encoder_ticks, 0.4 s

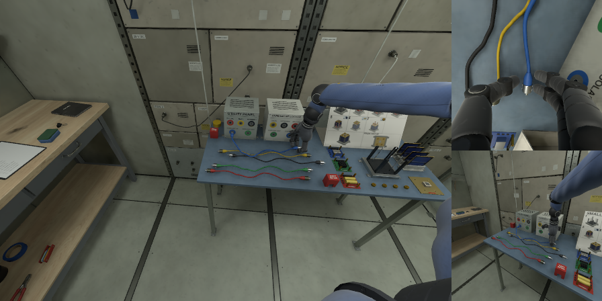R joints 93 56 -115 84 -61 -2 118, 837 -552 26, 16 -3 -99, 99 1 16, 27, tips 0 -25 176, 15 24 178, -15 24 178. Torso joints 748. Base. Camera 135 -24 752, 71 -11 -70, -16 -99 -1
3107,2689,745,3009,1351,2020,3390,27,0,-25,176,15,24,178,-15,24,178,748,0,0,2048

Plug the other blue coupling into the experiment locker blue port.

3104,2650,740,2951,1288,2080,3376,28,0,-27,177,15,23,178,-15,24,178,754,0,0,2048
